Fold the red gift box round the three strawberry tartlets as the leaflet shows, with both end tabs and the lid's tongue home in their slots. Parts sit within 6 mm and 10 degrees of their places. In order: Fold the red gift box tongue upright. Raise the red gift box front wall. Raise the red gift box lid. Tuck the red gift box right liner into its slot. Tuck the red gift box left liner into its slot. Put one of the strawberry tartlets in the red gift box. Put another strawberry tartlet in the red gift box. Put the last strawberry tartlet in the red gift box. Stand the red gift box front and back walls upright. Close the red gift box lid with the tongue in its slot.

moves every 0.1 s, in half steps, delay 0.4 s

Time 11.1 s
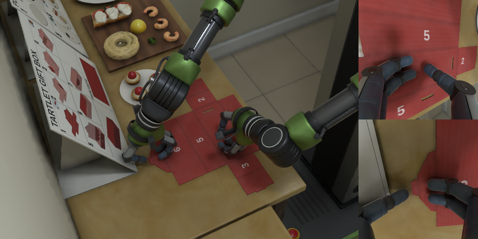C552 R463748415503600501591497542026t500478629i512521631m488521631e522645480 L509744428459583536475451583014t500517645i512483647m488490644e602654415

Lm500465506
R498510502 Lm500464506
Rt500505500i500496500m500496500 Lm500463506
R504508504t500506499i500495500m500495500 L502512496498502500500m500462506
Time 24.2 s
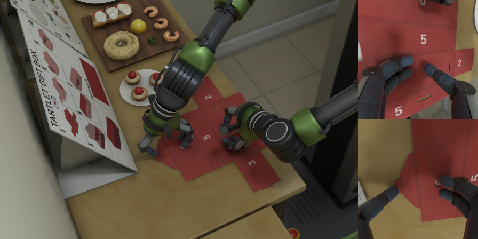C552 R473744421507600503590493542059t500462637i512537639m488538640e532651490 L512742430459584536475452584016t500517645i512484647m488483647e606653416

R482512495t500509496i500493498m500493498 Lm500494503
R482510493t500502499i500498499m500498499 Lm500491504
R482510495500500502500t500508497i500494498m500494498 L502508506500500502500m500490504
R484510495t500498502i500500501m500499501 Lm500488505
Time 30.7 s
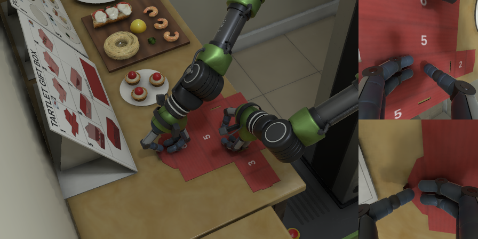C552 R471747421484599494590517540009t500485628i512511630m488511630e536652495 L512743430459584536475452584016t500517645i512484647m488485646e605654415

R500502500502500498500 Lm500458504
hold
hold
hold
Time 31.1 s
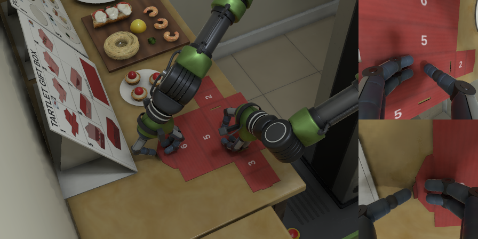C552 R467747419500600500591500541019t500482629i512517630m488518631e529649487 L512743430459584536475452584016t500517645i512484647m488485646e605654415

R502508496
R504512494498498502500
R512512499496498508500 Lm500459504
R520506505493500516500
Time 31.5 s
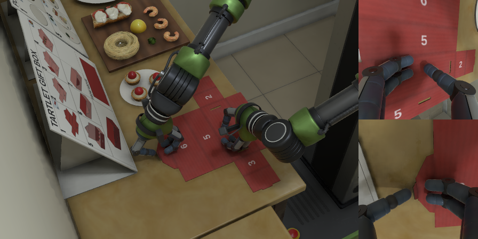C552 R467747419501600501591499541019t500482629i512518630m488518631e528649486 L512743430459584536475452584016t500517645i512484647m488485646e605654415

R524502509491500520500
R523498511491500520500
R520498509498500506500
R516500505505500490500
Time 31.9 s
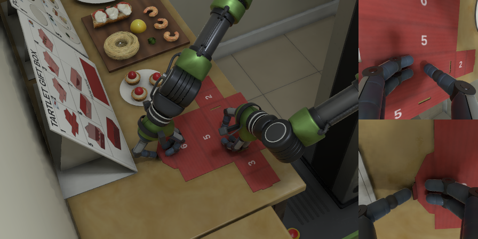C552 R468749419499600499591502541019t500481629i512518630m488518631e528649486 L512743430459584536475452584016t500517645i512484647m488485646e605654415

R510504503511500477500
R506508500514500473500
R504508500511500477500
R502506500507500484500
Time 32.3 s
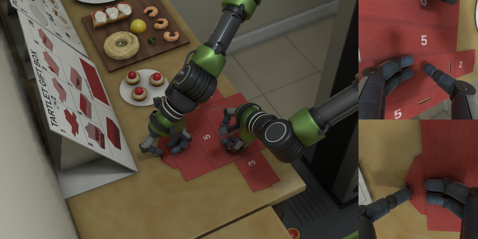C552 R472748421491599496591510541020t500481630i512518630m488518631e534651492 L512743430459584536475452584016t500517645i512484647m488485646e605654415

R504508502
hold
hold
hold
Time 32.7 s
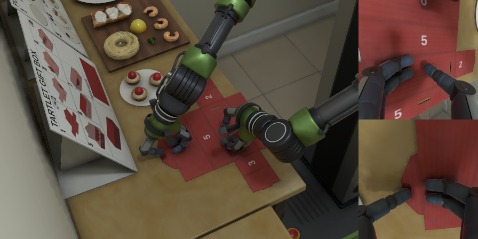C552 R473749421504600502591496541019t500481629i512518630m488518631e530650488 L512743430459584536475452584016t500517645i512484647m488485646e605654415

Rt500499501
Lm500460504
Rt500499502
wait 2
R506484502498500506500t500489502i500509500m500509500
R512462509495500512500t500481502i500514501m500514500
R534444540495500512500t500480501
R560440576t500492499i500508500
R590448601498500504500t500500499
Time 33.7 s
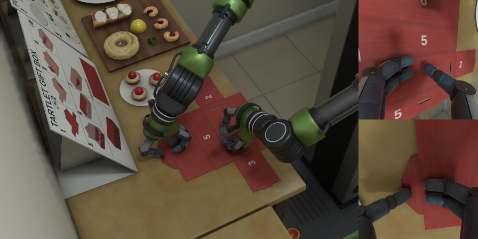C552 R473749421506600503591494541019t500481629i512518630m488518631e529649487 L512743430459584536475452584016t500517645i512484647m488485646e605654415

R608458604498500506500t500504499 L504516498500500500500
R625472593498500508500 L504516498502500494500
R636486578495500512500 L504516498505502486500
R647502560495500514500 L504516498507502480500
